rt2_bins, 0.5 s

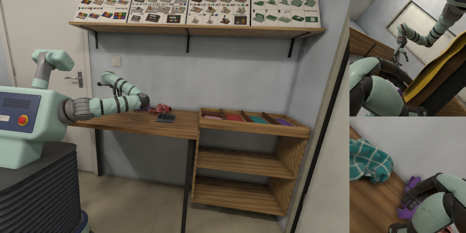R 573 -209 937, 25 0 -97, 97 0 25, 33, tips 13 16 105, 18 62 105, 3 62 105. L 532 228 790, -5 -76 -64, 5 64 -76, 37, tips 13 -16 104, 18 -66 105, 3 -66 105. Base. Camera -596 -799 1158, 95 13 -27, 15 -99 6

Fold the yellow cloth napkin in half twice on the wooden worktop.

0 128 128 128 128 128 128 151 128 128 128 128 128 128 128 128 128 127 126 131 128 130 129 176 128 122 128 128 132 128 128 132 128 128 128 128
